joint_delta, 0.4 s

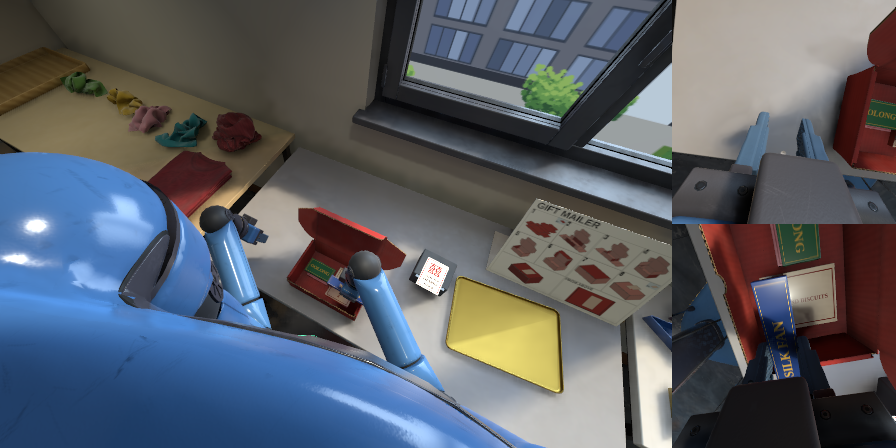R joints -49 4 101 4 -100 -37, 335 94 880, 1 11 -99, 100 -7 1, 31. L joints 49 -7 118 17 -97 -48, 361 439 924, 37 -2 -93, -6 -100 0, 34. Torso joints 750. Base. Camera 93 29 1661, 48 23 -85, 43 -90 0

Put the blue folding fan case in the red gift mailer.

R444576385489526553495 L500499501500500500500 B500500500
